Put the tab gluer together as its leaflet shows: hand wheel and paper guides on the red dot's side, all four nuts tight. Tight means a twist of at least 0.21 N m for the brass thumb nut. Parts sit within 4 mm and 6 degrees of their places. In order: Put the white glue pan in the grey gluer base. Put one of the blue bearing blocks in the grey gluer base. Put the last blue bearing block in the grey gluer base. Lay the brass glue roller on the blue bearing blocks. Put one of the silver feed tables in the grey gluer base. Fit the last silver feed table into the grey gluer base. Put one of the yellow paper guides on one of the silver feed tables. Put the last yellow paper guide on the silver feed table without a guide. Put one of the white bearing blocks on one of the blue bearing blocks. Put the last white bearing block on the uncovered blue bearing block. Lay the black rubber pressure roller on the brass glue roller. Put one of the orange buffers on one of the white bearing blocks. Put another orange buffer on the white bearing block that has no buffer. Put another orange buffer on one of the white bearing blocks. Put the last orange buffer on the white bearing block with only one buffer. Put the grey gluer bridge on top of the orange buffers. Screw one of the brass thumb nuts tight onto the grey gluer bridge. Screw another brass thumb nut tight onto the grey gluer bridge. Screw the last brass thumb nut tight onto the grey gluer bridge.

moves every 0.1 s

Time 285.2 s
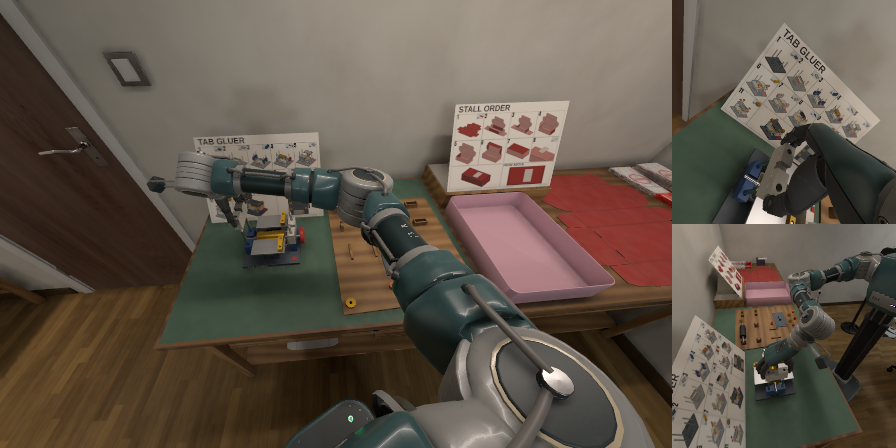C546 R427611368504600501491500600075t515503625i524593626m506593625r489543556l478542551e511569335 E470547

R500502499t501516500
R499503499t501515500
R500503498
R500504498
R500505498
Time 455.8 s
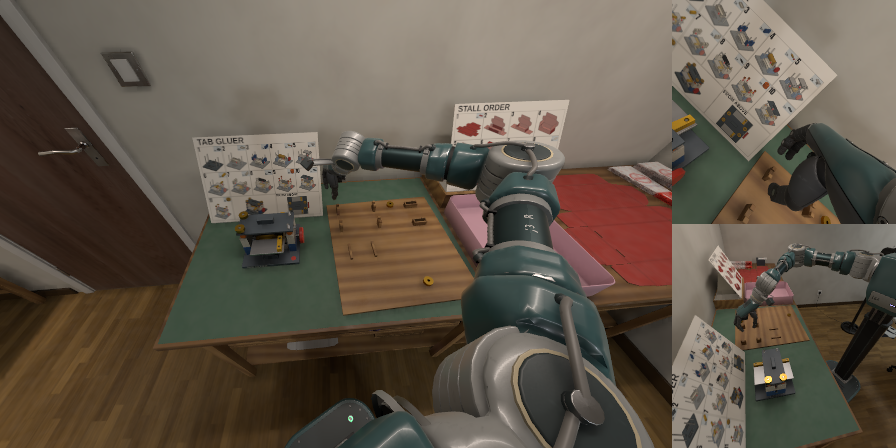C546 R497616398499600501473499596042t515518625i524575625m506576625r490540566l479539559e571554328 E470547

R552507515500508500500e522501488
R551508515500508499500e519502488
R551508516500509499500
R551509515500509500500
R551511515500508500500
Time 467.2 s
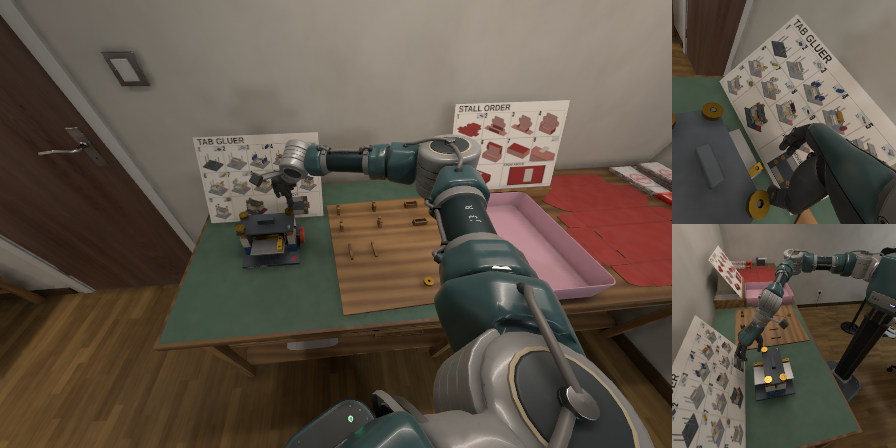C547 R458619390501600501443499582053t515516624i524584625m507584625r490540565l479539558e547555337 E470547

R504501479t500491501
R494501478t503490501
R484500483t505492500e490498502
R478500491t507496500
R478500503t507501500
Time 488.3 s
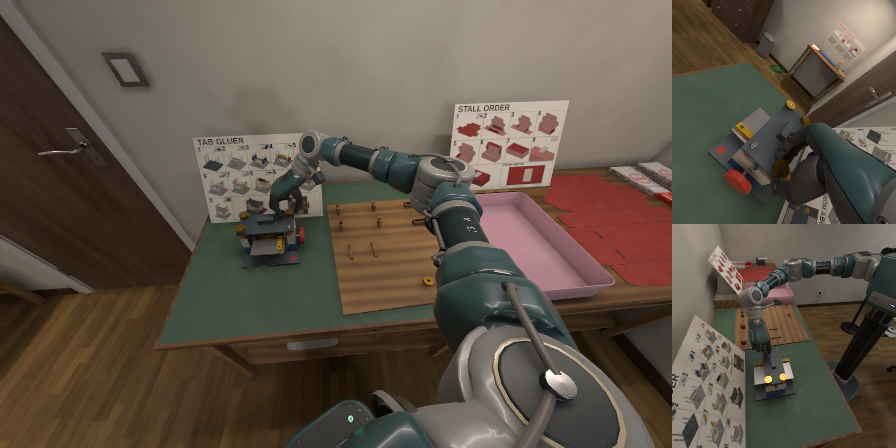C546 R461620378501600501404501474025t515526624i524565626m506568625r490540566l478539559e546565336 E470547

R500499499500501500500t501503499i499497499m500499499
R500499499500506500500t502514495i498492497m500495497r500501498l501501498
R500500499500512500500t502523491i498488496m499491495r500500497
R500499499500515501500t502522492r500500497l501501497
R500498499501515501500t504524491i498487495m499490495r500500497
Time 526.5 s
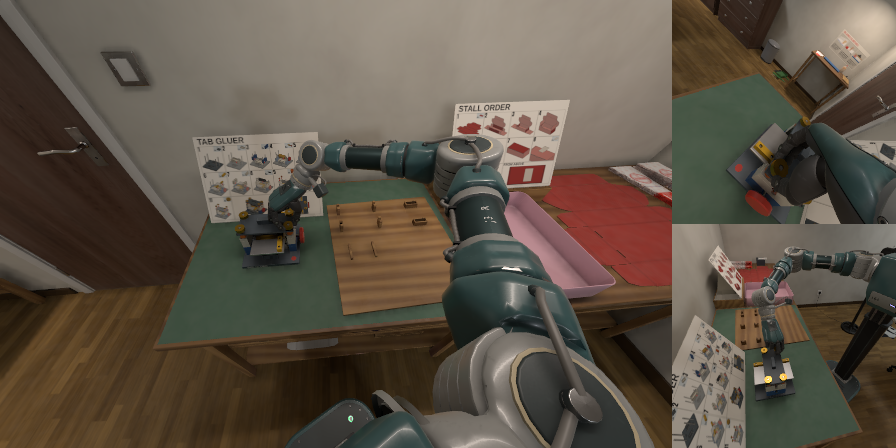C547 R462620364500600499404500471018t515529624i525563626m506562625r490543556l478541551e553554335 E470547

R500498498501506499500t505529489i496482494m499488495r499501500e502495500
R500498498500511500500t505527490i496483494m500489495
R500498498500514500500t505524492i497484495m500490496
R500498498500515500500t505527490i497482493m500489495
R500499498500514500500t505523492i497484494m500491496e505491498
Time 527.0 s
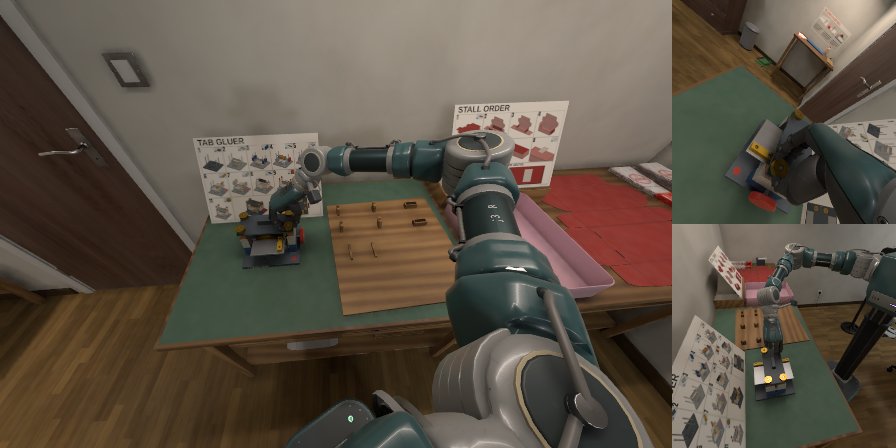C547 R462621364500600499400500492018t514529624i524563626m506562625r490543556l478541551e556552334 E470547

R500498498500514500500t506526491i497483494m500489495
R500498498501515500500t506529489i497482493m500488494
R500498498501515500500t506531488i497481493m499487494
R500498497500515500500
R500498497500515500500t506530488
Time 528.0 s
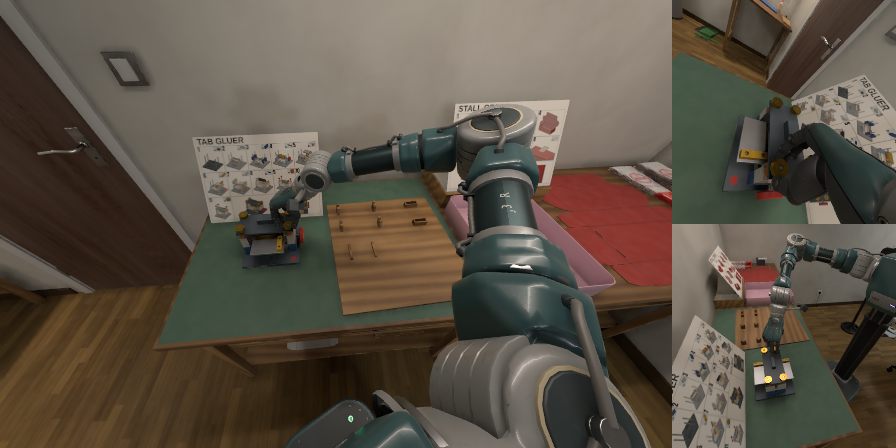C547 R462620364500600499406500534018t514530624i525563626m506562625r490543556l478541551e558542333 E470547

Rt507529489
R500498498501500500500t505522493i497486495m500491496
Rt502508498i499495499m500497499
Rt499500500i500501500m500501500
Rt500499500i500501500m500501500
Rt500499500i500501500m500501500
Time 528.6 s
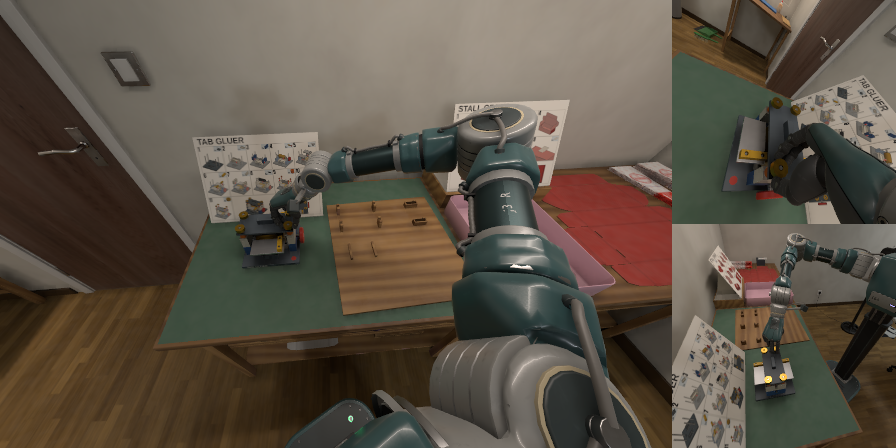C546 R463620364500600500406500534022t514527625i525565626m506564625r490543556l478541551e558542333 E470547

R499499498t500498499i500502499m500502499
Rt501495499i500507499m500505499r500499501l500499501
Rt501489500i499511499m500511500r500500503l501498503
Rt501492501r500499504l501498505
Rt500496500i499504500r500499503
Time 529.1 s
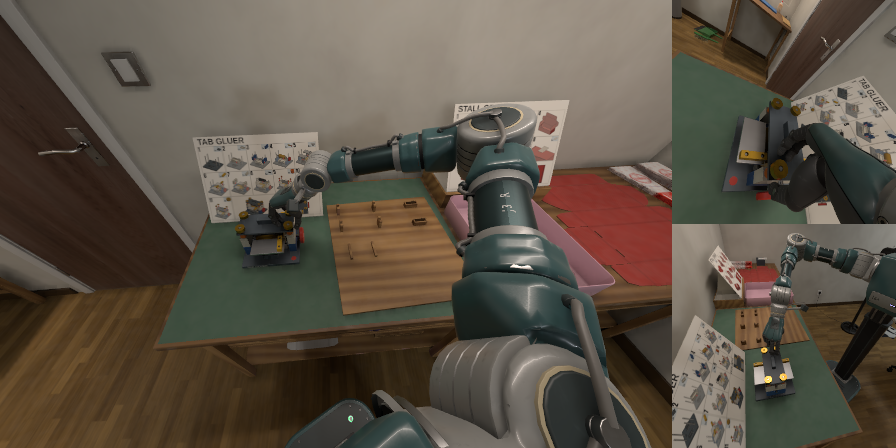C546 R462620364500600500406500534038t515520624i525573625m506572625r490543558l478540553e558542333 E470547

Rr500497504
Rr500498504l500500502
Rr500499505
Rr500500502l500500502
R500499498500498500500r500500502
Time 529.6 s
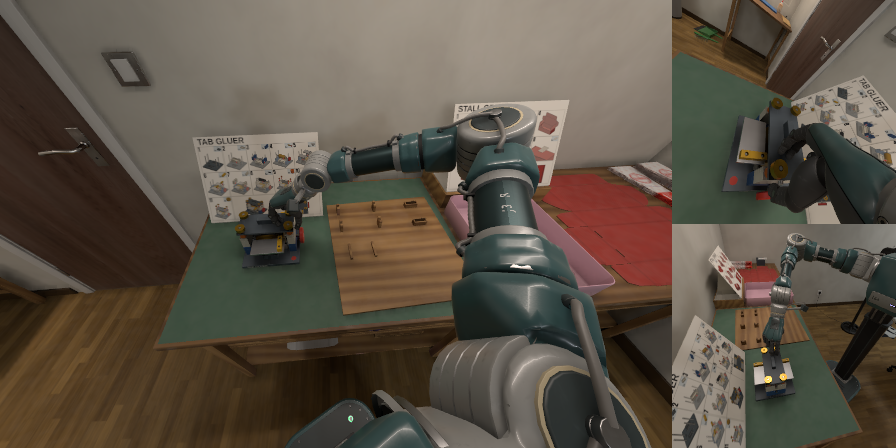C546 R462620364500600500406500534043t515518624i524576625m506576625r490540565l478539558e558542333 E470547

R500500498500488499500l501500502e502513501
R500500498500477499500e502526502
R500500499500471500500e500536503
R500499499500465501500e494541502
R500500499500457501500
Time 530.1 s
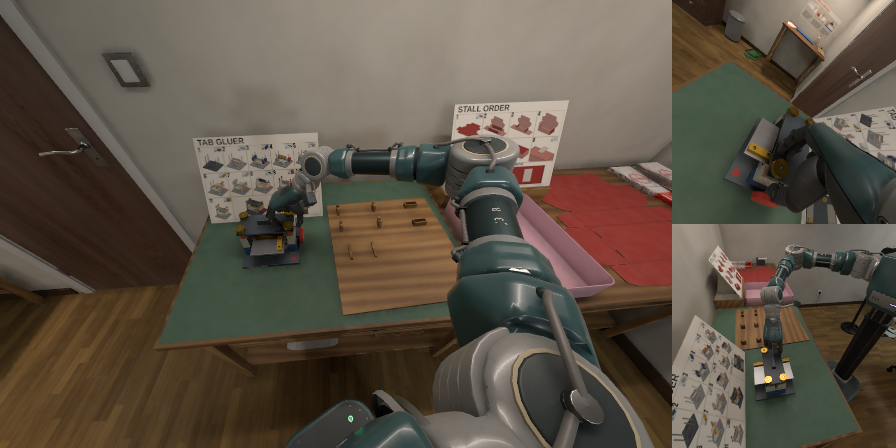C546 R463620364501600500400501493042t515518624i524576625m506575625r490540566l479539560e557556334 E470547

R499501498500450500500
R498500498500447500500
R499499498500446500500
R499499499500446500500e441502505
R499499499500456500500
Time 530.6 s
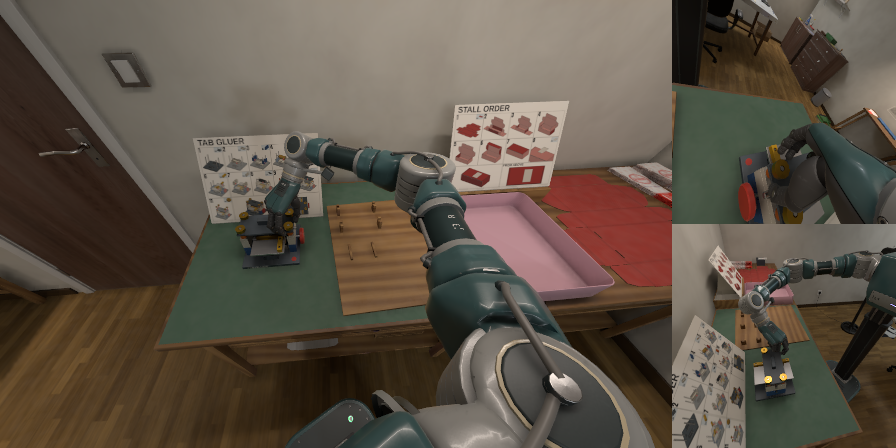C546 R463621364499600499447499415043t515518624i524576625m506576625r490540566l479539560e535563338 E470547

R499498499501476499500
hold
hold
hold
hold
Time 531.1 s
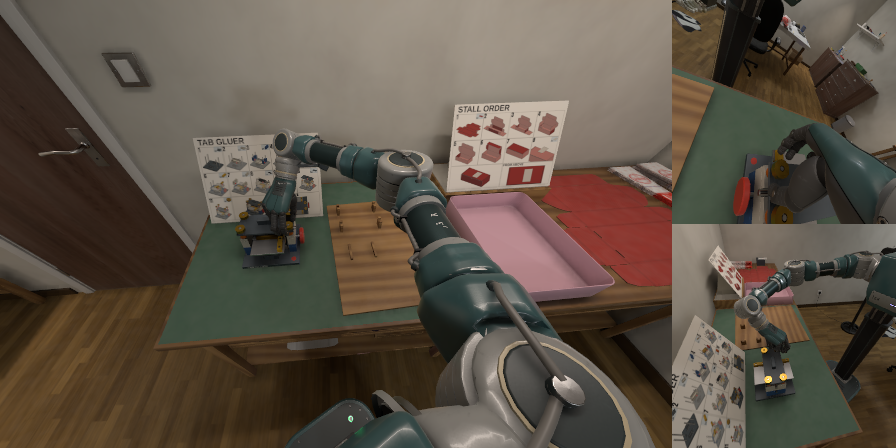C546 R463620364500600499466499406043t515518624i524576625m506576625r490540566l479539560e528563338 E470547

hold
hold
R499500498t500502500i500498500m500498500
R498500498t500507500i500492500m500493500
Rt500511500i500488500m500488500
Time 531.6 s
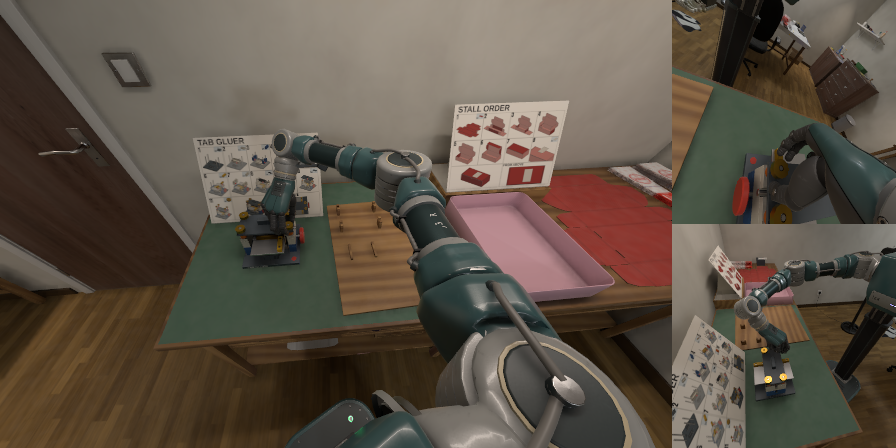C546 R462621364500600500466500406037t515520624i524573625m506573625r490540566l479539560e527563338 E470547

Rt500511500i500487500m500488500
Rt500510500i500494500m500490500
R500499499500501501500t500497500i500499500m500495500
R500499499500506500500t501505498i499494498m500498498
R500500499500512500500t502519494i498488496m500492496r500501498l500500498
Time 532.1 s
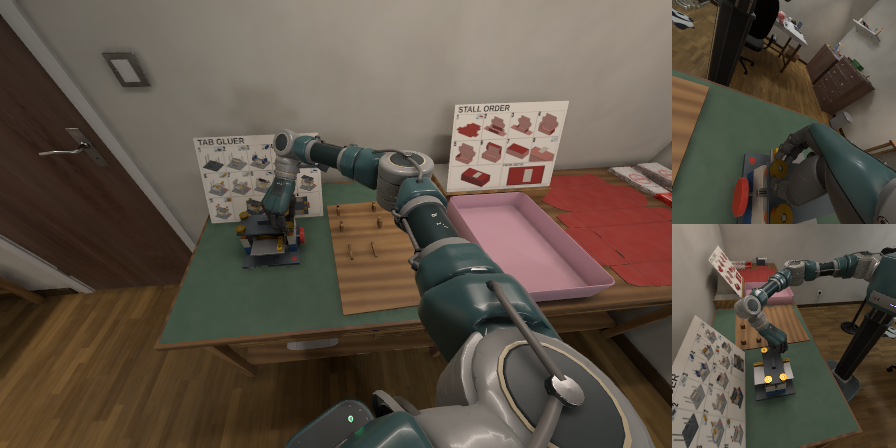C546 R462621364500600499460500408020t514527624i524563626m506562625r490540566l479539560e528563338 E470547

R500500499500515500500t504532488i497483494m500487493r500500497
R500499499500515500500t505534486i497481493m499485493r500500497l501500497
R500499498500515500500i496481493m499484493r500500497e515498500
R500499498500515500500r500500497l501501497
R500499498500515500500i496481493m500485493r500500497
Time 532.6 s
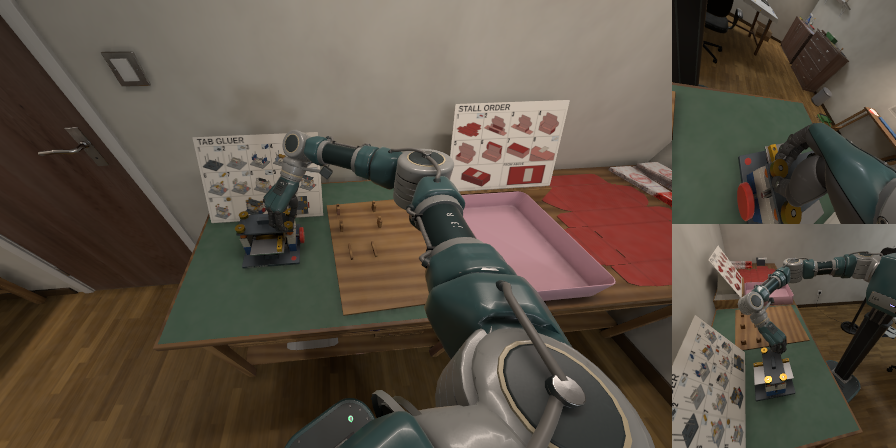C546 R462620364500600499437499423017t513529624i523562626m506560625r490540561l479540555e537562338 E470547

R500499498500515500500r500500497l500500498
R500499498500515500500r500501497l500500498
R500499498500515500500t506532487i497482493m498486493l500500498
R500499498501515500500t507531488i497483494r500501498l500501498
R500499498501514500500t507529489i496484494m499487494r500501498
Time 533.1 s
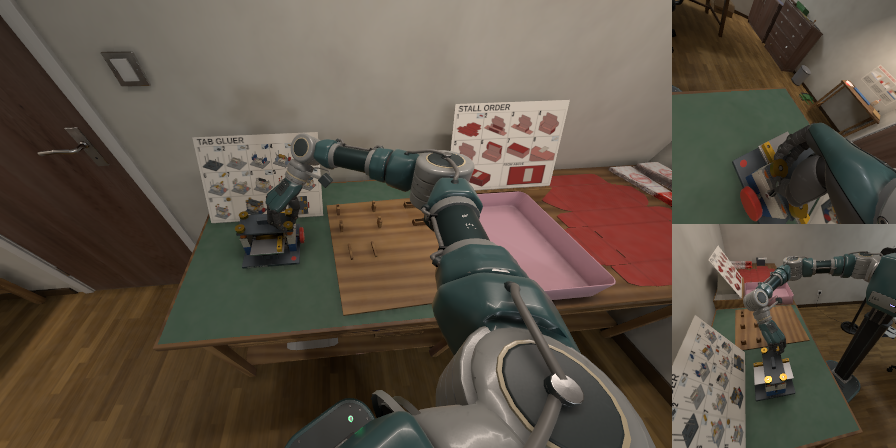C547 R462620364500600500418500443017t513529624i525561626m505560625r490541558l479540552e545562337 E470547

R500499498500509500500m500488494l500501499
Rt507528489r500501499l500501499
Rr499501499
hold
R500499498500501500500t505530489r500501499
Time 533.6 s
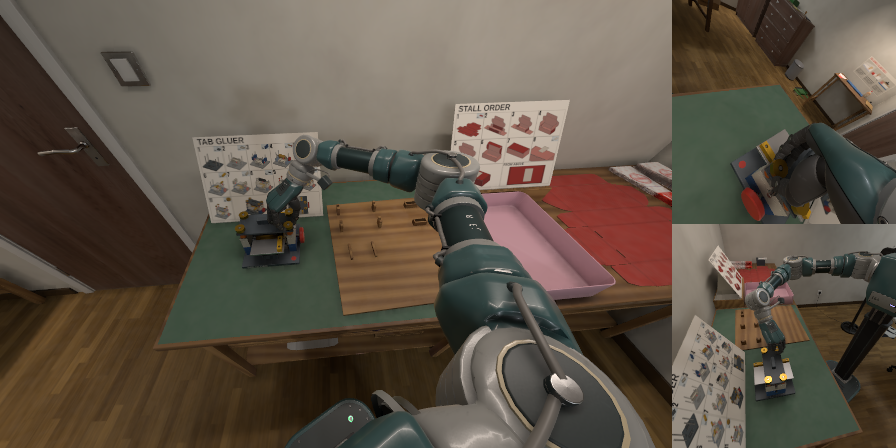C547 R462620364500600499415500447017t514529624i523562626m505560624r490542556l478542551e547562336 E470547

R500499498500506500500e505496499
R500499498501511500500
R500499498501514500500
R500499498500514500500
R500499498500514500500
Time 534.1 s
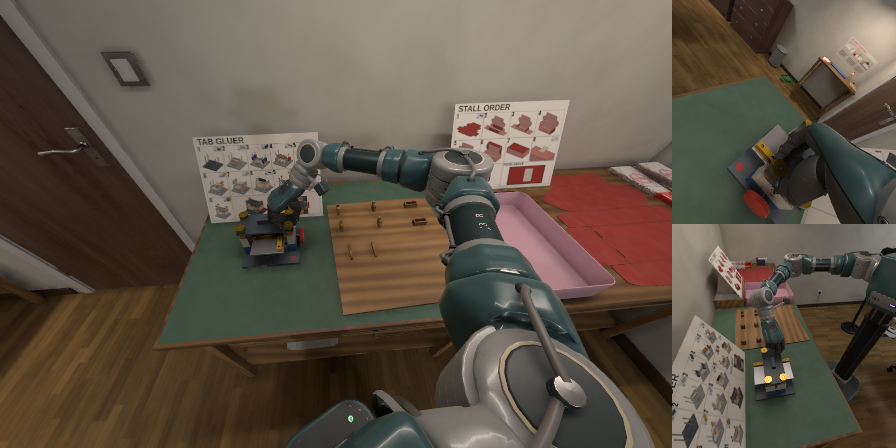C547 R462620364500600499406500466017t514529624i523562626m505560625r490543556l478542551e552560335 E470547

R500499498500515500500
R500498498500515500500
R500498498500514500500t506529489m501489495
R500499498500514500500
R500499498500515500500e507492498
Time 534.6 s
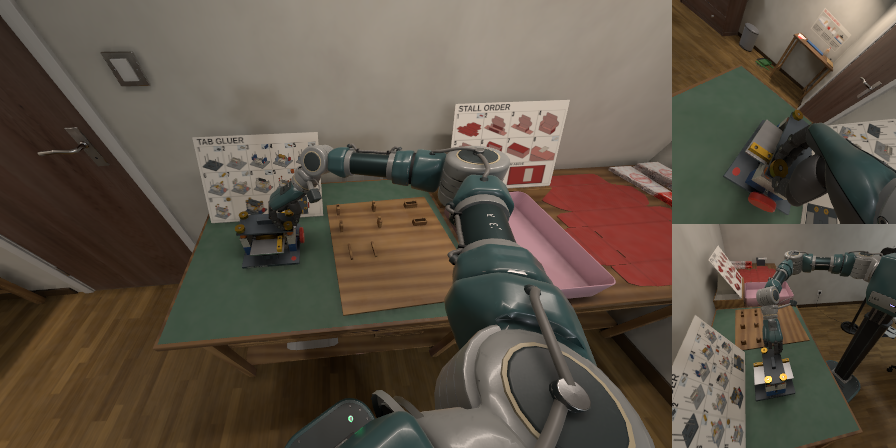C547 R462620364500600499401500490017t514529624i524562626m506560625r490543556l478542551e557559334 E470547

R500498497500515500500
R500498497501513500500t506528490
R499499497501508500500t506527490
hold
Ri498484494m499489495
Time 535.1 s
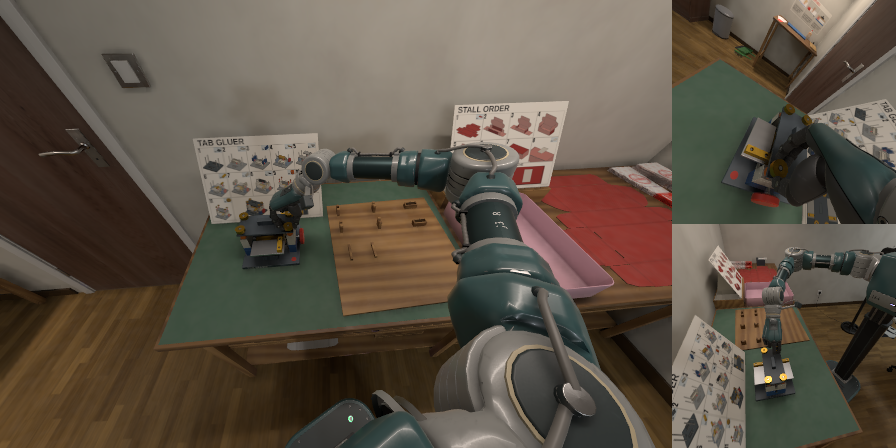C547 R462621364500600500400500508018t514529624i524562626m506560625r490543556l478542551e559557333 E470547

hold
Rt505521493i498488496m500492496
Rt501507498i498496499m500497499
Rt500499500i499501500m501500500
Rt500499500i499501500m500501500
Rt500499500i500502500m500502500
R500499498t501499500i500502500m500502500
Rt501496500i500506500m500506500r500499501l500499501
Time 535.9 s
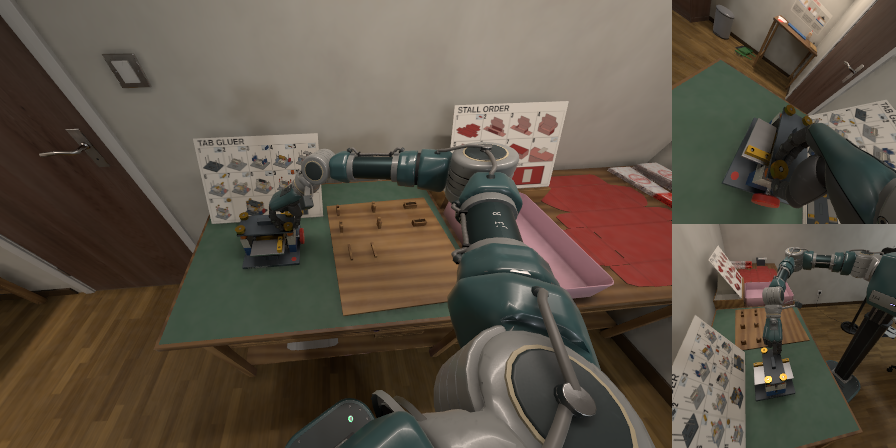C546 R462621364500600500400500508025t513525624i524565626m506564625r490543556l478542551e559557333 E470547

Rt502490500i500510500m500512500r500499502
Rt501492500i500509499r500500505l501498505
Rt501496500r500499504l501499504
Rt501500500r500498506l501499505
Rt500501500r500499505l501500504
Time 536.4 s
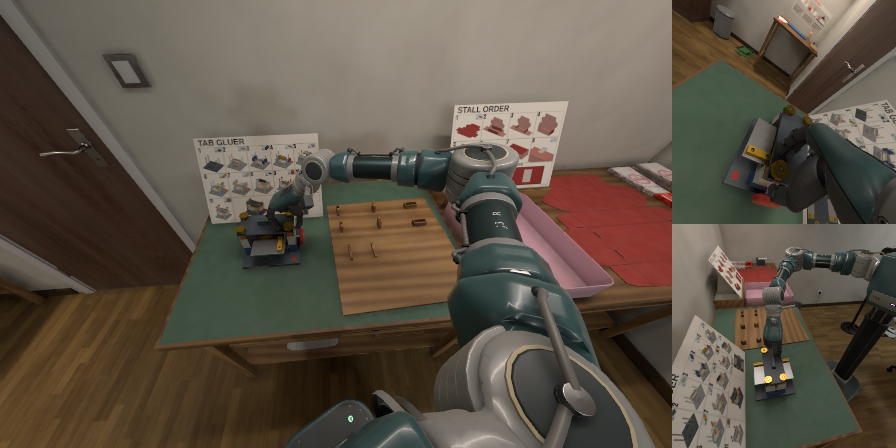C546 R462621364500600500400500508042t515517624i524575625m507575625r491540563l479539557e559557333 E470547

Rt500501500r500500504
R500499499l500500502
R500499499500498500500
R500499499500483500500e493513502
R500499498500467500500
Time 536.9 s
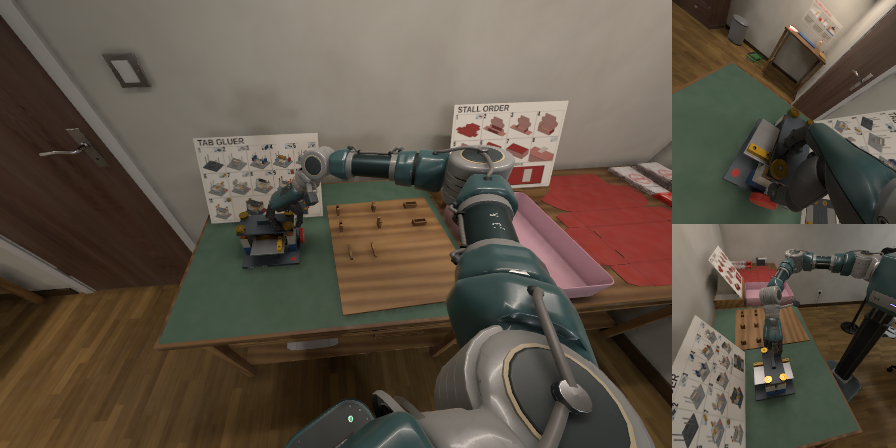C546 R462620365500600500400500491042t515518624i524575625m506575625r491541566l478539560e558558334 E470547

R499500498500459500500
R499500498500456500500
R499500498500455500500
R499500498500455500500
R499500498500455500500e449499505
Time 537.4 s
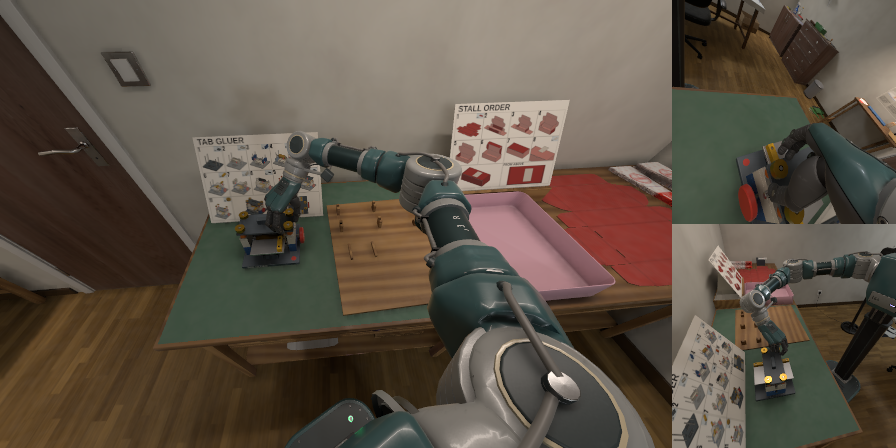C546 R462620364499600499437499422042t515518624i524575625m506575625r491541566l479539560e540564337 E470547

R500500498501457500500
R500498498501472500500
R500499498501489499500e485497500
hold
hold
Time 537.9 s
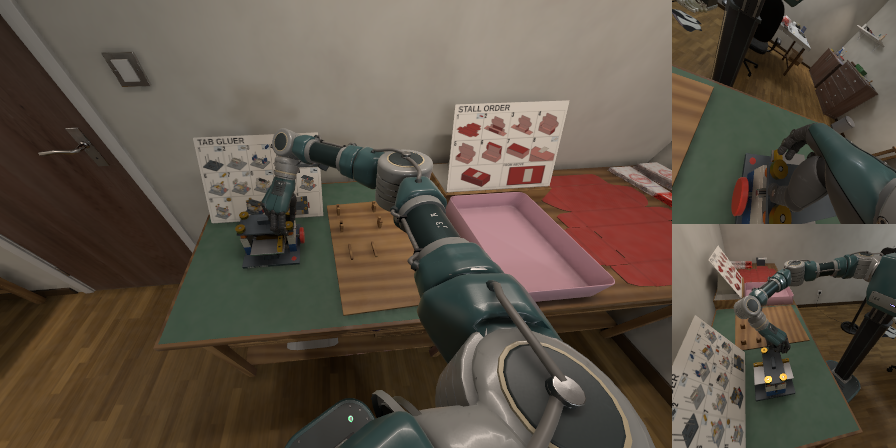C546 R462620364499600499466499406042t515518624i524575625m506575625r491541566l479539560e528562338 E470547

R500500499
hold
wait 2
Rt500505500i500496500m500495500
R499500499500500499500t500511500i500490500m500489500
Rt500512500i500489500m500488500
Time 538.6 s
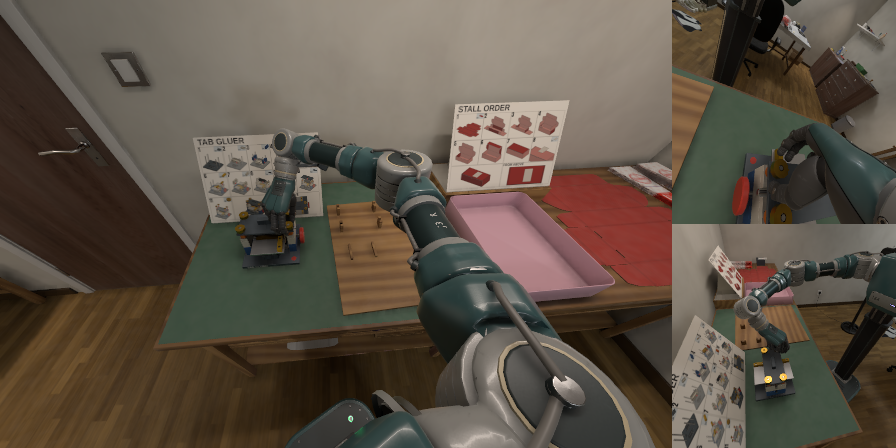C546 R462620365500600499466499406032t515523624i524571625m506570625r491541566l479539560e527563338 E470547

Rt500511500i500489500m500488500
Rt500501500i500496500m500495500
R500499498500501500500t500506498i499498499m500497498
R500500499500506500500t502521493i498493497m500492495r499500498l500500498
R500499499500511500500t503533487i498486495m499486493r499500497l501500497
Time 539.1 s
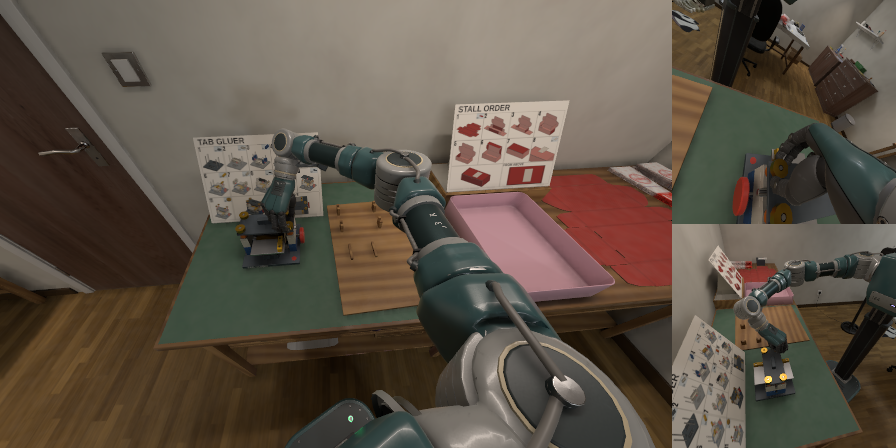C546 R462621365501600499463499407020t515528624i523565625m506563625r490541565l478539559e528563338 E470547

R500498499500514500500t504534485i498484494m499484492
R500498498500515500500i497483494m499483492r500500497l501501497
R500498498500515500500i497482494r500500497
R499498498500515500500l500500498e515497499
R499498498500515500500r500501497l500500498
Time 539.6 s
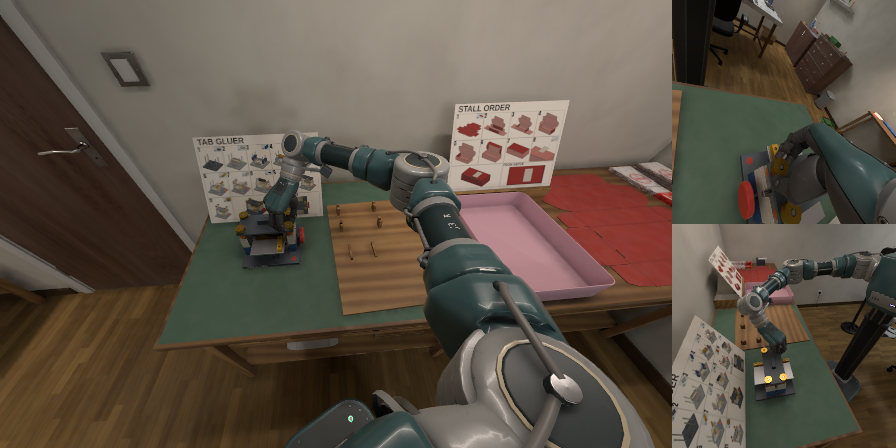C547 R462621365501600499442499418018t514531624i524564625m506562625r490540561l479540555e536563337 E470547

R500498498501515500500
R500498498501515500500t505533486r500501497l500501498
R500498498500515500500
R499498498500515500500
R499498498500514500500t506533486r500501499l500501498
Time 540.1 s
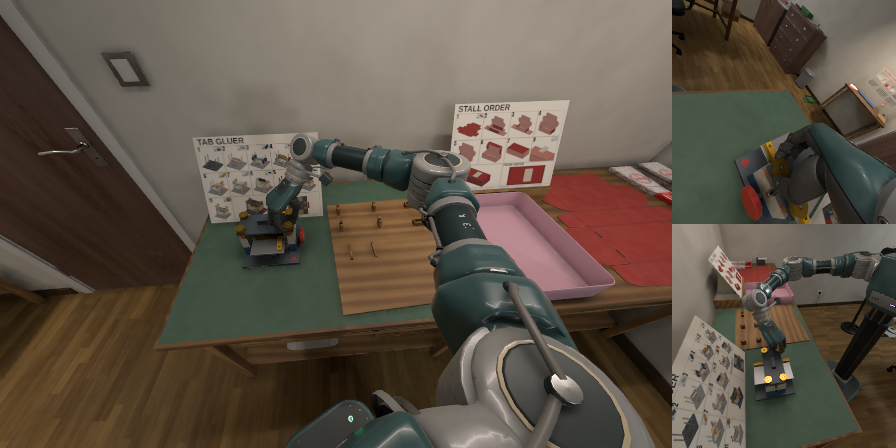C547 R462621364501600499420500440017t514530624i525563625m506562625r490541557l478541552e544562337 E470547

R499498498500509501500
hold
hold
R499498498501506500500
R500498498501512500500
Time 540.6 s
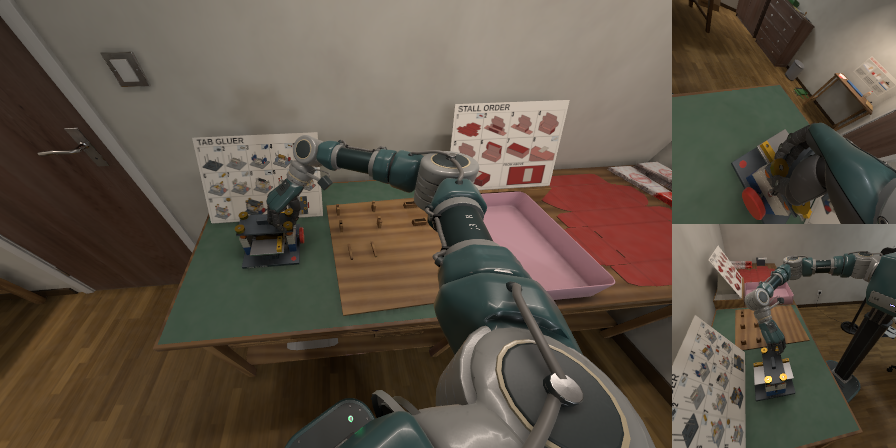C547 R462621364500600499415500447017t514530624i525563625m506561625r490542556l478542551e548562336 E470547

R500498498500515500500t506533486m500486494r500501499e512494498
R499498499500516500500
R499498498500516500500
R499498498500515500500
R499498498501515500500t506532486
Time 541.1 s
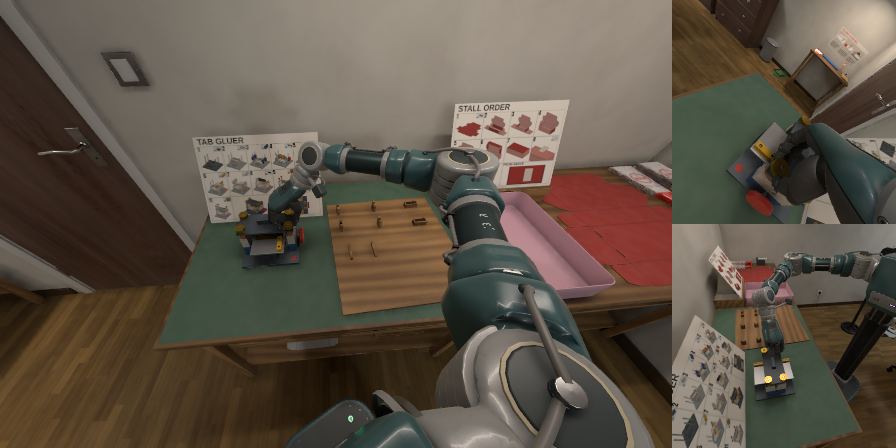C547 R462621364500600499403500475017t514530624i525563625m506562625r490543556l478542550e554560335 E470547

R499498498501516500500
R499498498500516500500
R499498498500514500500
R499498498500509500500t506531487i496484494
hold
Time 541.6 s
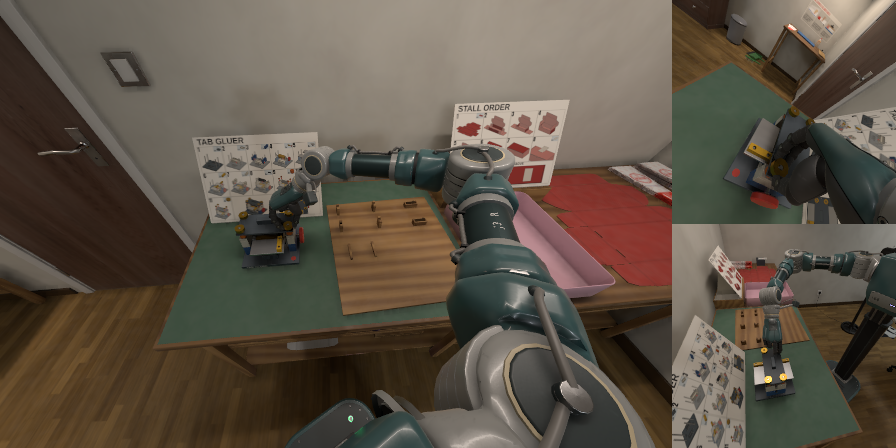C547 R462621364500600499400500500017t515530624i525563625m506561625r490543556l478542550e558557333 E470547

hold
R499498499501506499500
R499498499501512499500
R500498498500515500500e504491499
R500498499500515500500
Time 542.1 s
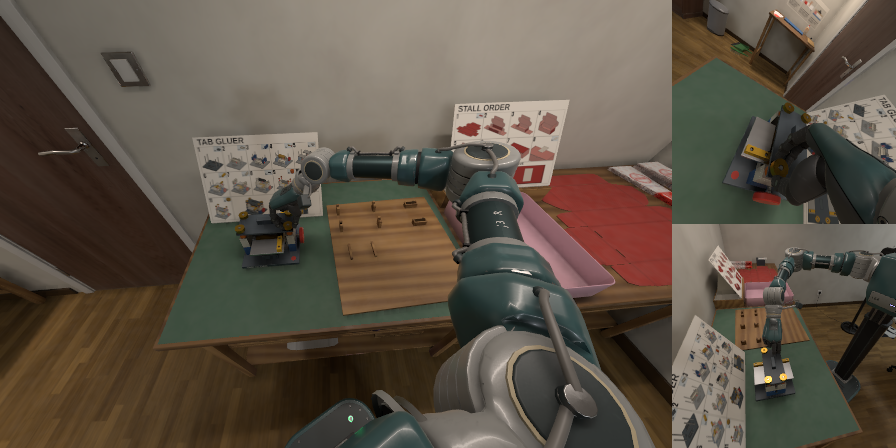C547 R462621364500600499401501514017t515530624i524563625m506561625r490543556l478542550e560555333 E470547

R499498499500515500500
R499498499501515500500
R499498499501515500500
R499498499500516499500
R499498499500516499500t509532487
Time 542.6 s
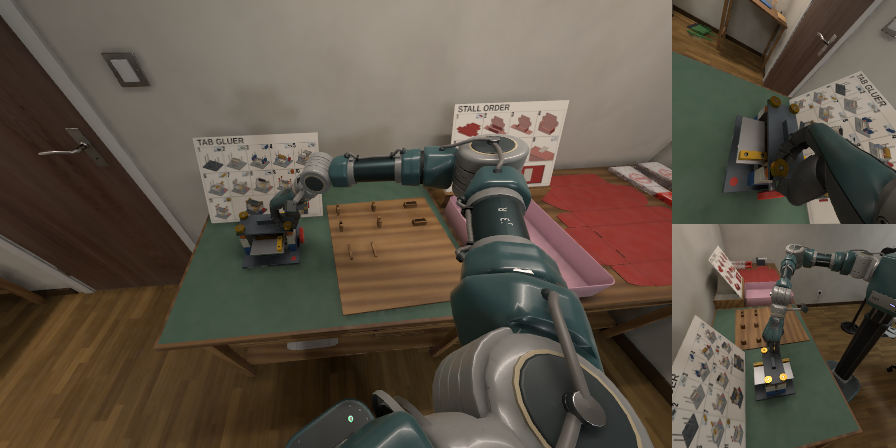C546 R462621364500600499409501541017t513530624i524563625m506561625r490543556l478542550e560553333 E470547

R500498499501514500500
R500498499501509500500
hold
Rt511531487m499487494
hold
hold
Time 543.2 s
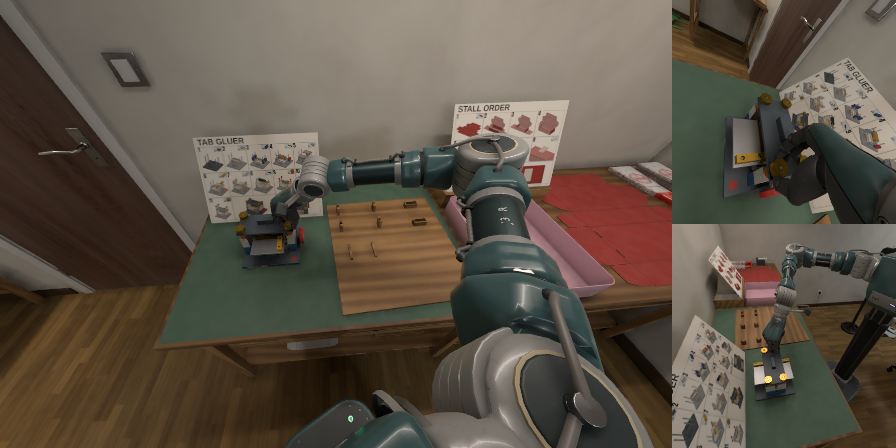C546 R462621365500600499415501552017t512530624i524563625m506561625r490543556l478542550e561553333 E470547

Rt511531487
R499498498
R499497498
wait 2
R499497498500505500500t512531487
R499497498500510500500
R499498497500512500500
R499498497500511500500e497498501
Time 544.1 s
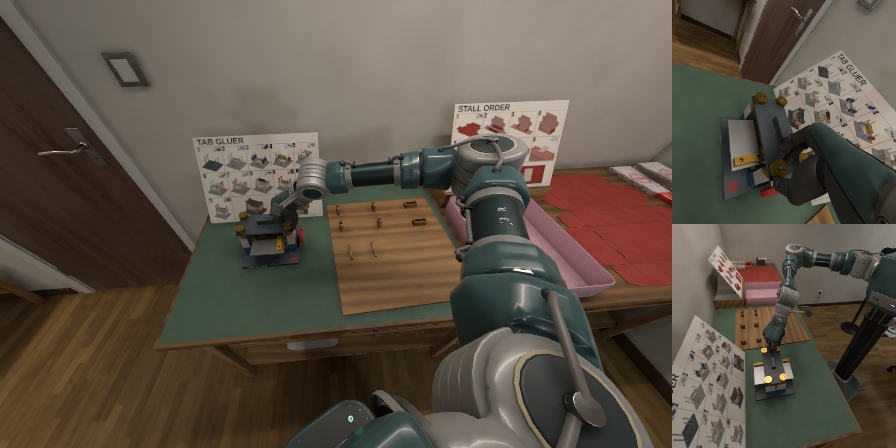C547 R462621364500600499420501559017t513530624i524563625m506561625r490543556l478542550e560553333 E470547

R499498497500511500500
R498498497500511499500
R498498497500508499500t514531487i497483493m500488494
hold
hold
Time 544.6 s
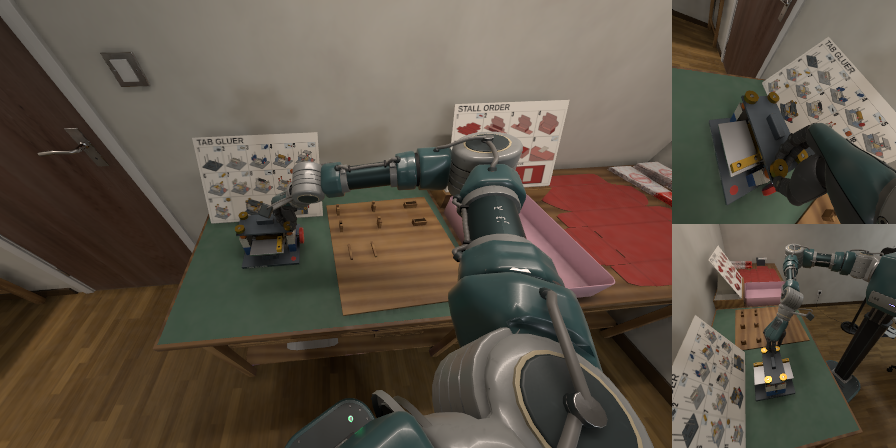C547 R462621364501600499430501571017t512530624i524562625m506561625r490543556l478542550e558552333 E470547

R499497497500505500500
R498498496500511500500t514532486
R498498496500513500500
R498498496500512500500
R498498497500508500500t515533485i497483493m499486493
